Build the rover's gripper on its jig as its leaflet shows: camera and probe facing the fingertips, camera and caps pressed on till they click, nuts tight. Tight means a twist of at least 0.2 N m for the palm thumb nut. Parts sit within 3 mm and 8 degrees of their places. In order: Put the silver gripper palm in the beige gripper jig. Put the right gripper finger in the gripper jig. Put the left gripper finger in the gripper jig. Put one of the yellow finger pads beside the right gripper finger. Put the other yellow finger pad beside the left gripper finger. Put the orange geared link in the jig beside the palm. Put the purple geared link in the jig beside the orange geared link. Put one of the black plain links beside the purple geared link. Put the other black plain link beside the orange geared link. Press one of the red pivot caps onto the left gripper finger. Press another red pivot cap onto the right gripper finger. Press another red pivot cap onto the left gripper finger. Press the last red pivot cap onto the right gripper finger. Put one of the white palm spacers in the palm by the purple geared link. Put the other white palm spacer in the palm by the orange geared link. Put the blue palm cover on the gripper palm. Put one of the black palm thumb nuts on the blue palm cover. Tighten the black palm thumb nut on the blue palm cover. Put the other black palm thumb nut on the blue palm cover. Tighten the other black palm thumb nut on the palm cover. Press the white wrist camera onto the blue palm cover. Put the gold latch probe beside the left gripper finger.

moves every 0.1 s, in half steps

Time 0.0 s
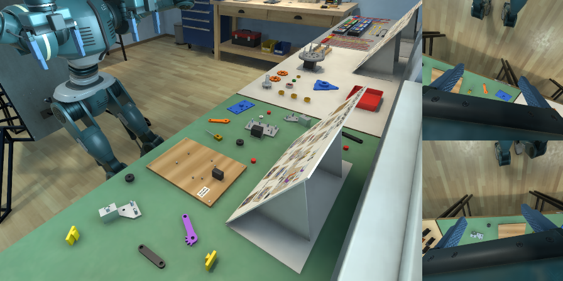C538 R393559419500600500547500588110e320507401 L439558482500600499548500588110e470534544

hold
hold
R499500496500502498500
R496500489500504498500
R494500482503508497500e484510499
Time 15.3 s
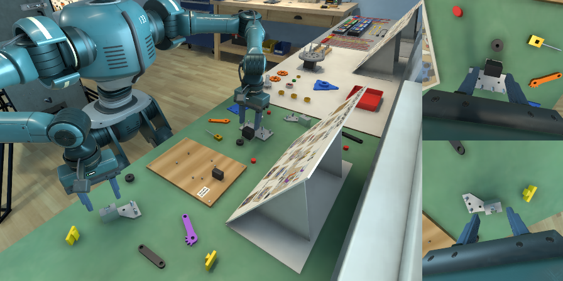C538 R430619341499600499416499445054e357552335 L530620422501600500429501570052e535553497

L499510504
L499522504
L500532502
L500538500e499512494
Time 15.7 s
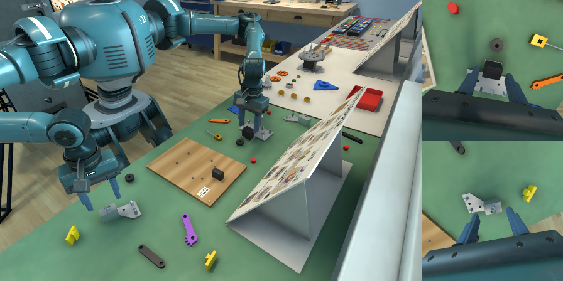C538 R430619341499600499416499445054e357552335 L530624423501600500429501570052e535555497

L500538498e499510494
L500526500
L500514500
hold
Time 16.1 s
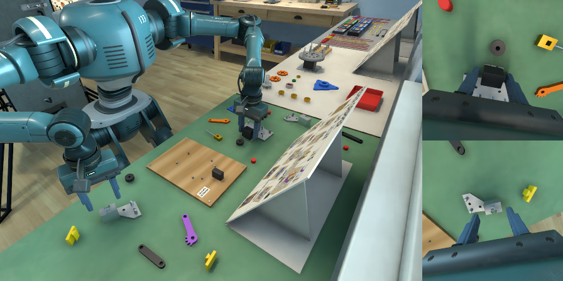C538 R430619341499600499416499445054e357551335 L530630423501600500429501570052e535557496

L500502500
L500500500500500500472
hold
hold
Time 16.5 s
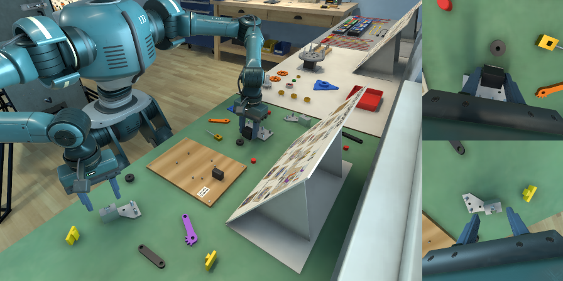C538 R430619341499600499416499445054e357552335 L530630423501600500429501570040e535557496

hold
hold
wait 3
L500490500
L498478500500502500500
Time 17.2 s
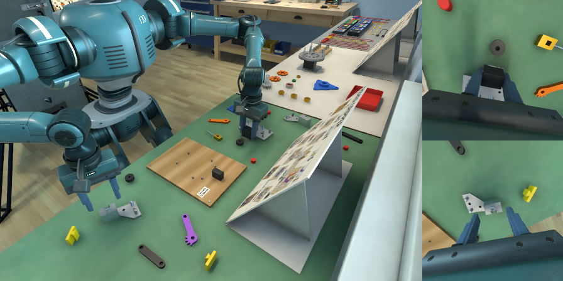C538 R431619341499600499416499445054e357552335 L530629423501600500429501570038e535557496

L491460496500506500500
L477450493500514500500
L452460484500530500500
L428482474500546500500
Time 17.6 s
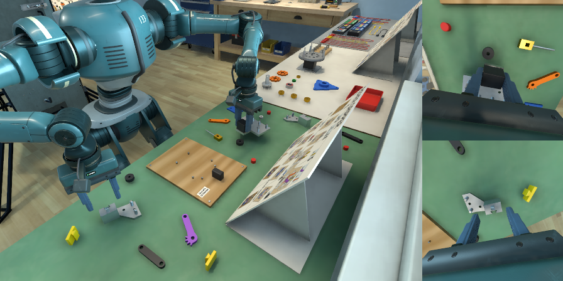C538 R430619341499600499416499445054e357552335 L522621421501600499441501581038e535554495

L405494465500560500500
L391498462500570500500
L386498461500572500500e489496420
L386498461500572500500
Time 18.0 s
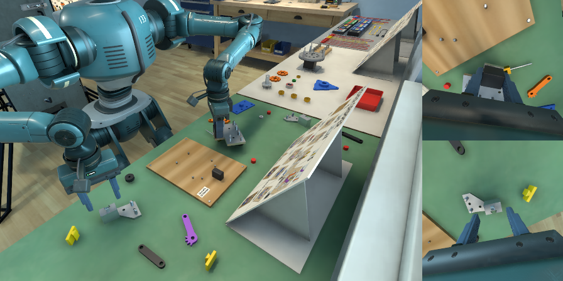C538 R430619341499600499416499445054e357551335 L499621413500600499488501599038e534554482

L386498461500574500500
L386498461500574500500
L390498462500570500500
L397498464500564500500
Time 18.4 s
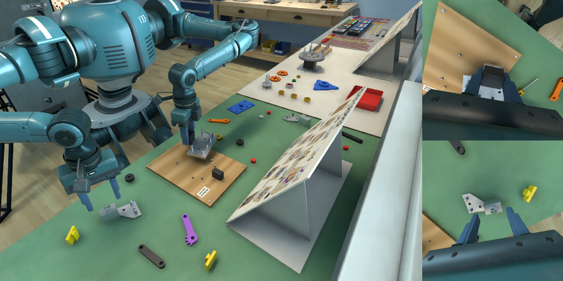C538 R430619341499600499416499445054e357551335 L475621405500600499541500591038e527554462

L416502470500552500500
L439506479500538500500
L468512489500522500500
L487514495
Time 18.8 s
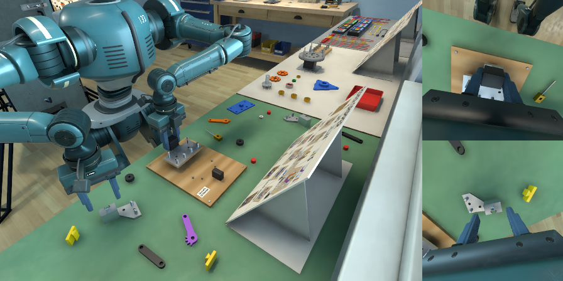C538 R430619341499600499416499445054e357551335 L464623401500600500562500579038e520556450

L498510500498502502500
L500502500
hold
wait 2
L500500500
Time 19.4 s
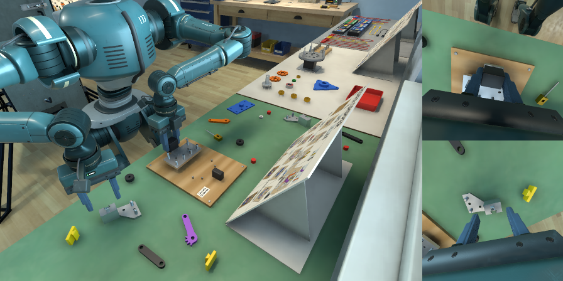C538 R430619341499600499416499445054e357551335 L463624401500600499562501578038e520557450

L500506500498498498500
L498508500
L498508502
L500508500
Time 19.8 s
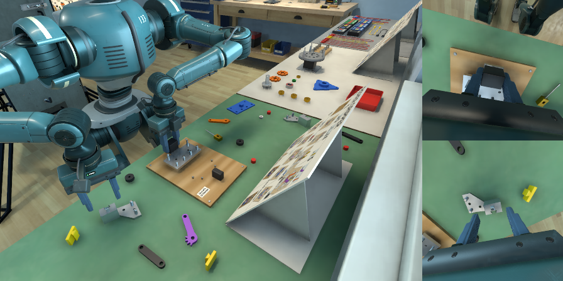C538 R430619341499600499416499445054e357551335 L463625401500600498562501579038e519557450

L500510500
L500510500
L500510500
L500506500
